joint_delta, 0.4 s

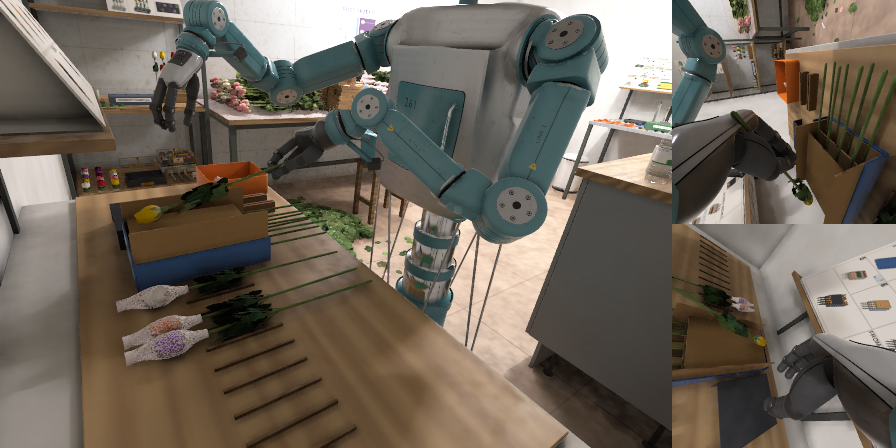R joints 65 29 -33 84 53 -85 -13, 612 -213 1057, 9 -11 -99, 76 65 0, 41, tips 15 19 124, 22 75 126, 4 75 125. L joints 40 18 -53 119 24 -63 -45, 473 -35 988, 78 -7 -63, 10 100 1, 0, tips 13 -45 122, 21 -50 125, 4 -52 124. Torso joints 338. Base. Camera 767 604 1219, -51 -74 -43, -84 54 7

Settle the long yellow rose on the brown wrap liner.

R500500500500500500500501t500501500i500499500m500499500 L462482489530383493535500t503497499i499505498m500501500
